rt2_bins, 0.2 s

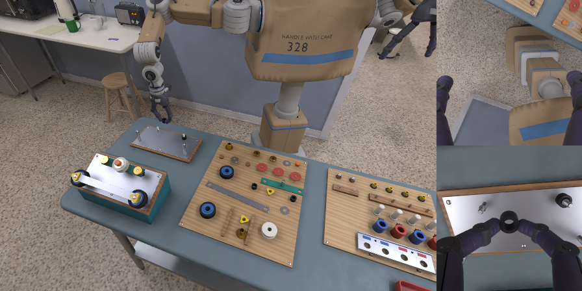R 68 -597 983, 0 1 -100, 56 83 0, 16, tips 0 -17 145, 0 16 146. L 282 200 1341, 0 0 -100, 0 -100 0, 126, tips 0 75 146, 0 -74 147. Base. Camera 915 -449 1653, -70 8 -71, 11 99 0

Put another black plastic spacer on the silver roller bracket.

0 120 112 119 128 128 125 254 128 128 128 128 128 128 128 128 128 128 128 128 0 128 128 128 128 128 128 128 128 128
